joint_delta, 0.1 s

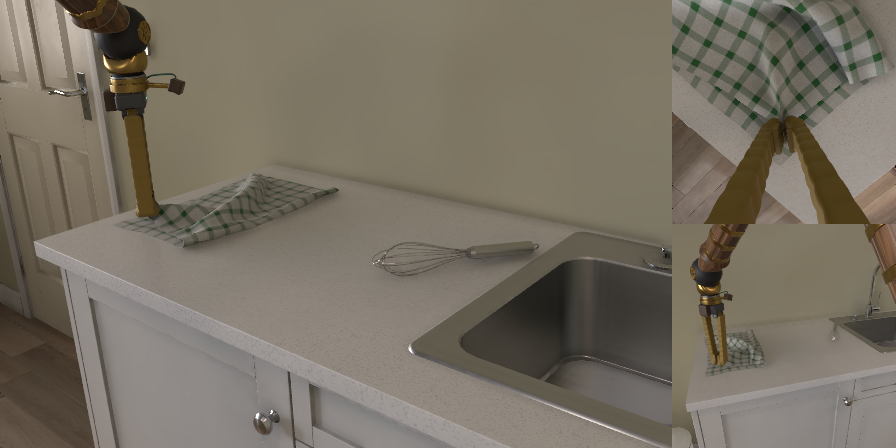R joints -26 26 99 0 55 63, 760 363 951, 0 0 -100, -61 -80 0, 2. Camera 24 -800 1377, 69 64 -34, 66 -75 -5

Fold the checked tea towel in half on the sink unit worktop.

R489494497500509496498
